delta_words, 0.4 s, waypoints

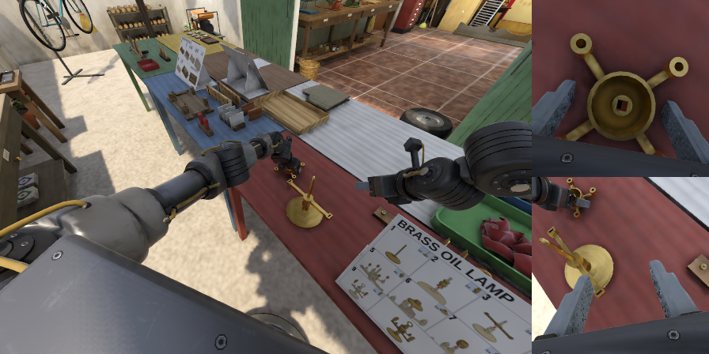R 291 424 345, -10 77 63, 99 0 15, 59. L 112 678 656, 26 87 43, 85 0 -52, 90. Base. Camera 707, 0 75 66, 100 0 0

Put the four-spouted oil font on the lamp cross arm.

R left 1 L near 1 close 40 B500500500
